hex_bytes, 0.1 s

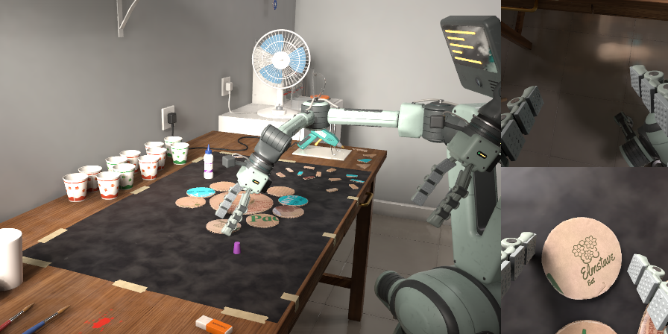R -56 495 1170, -51 86 -10, -19 0 98, 99. L 335 338 881, -49 87 2, 4 0 100, 95. Camera 508, 1 29 96, 100 -2 0

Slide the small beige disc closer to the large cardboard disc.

8008008008008008003AE8008008008008008002E1
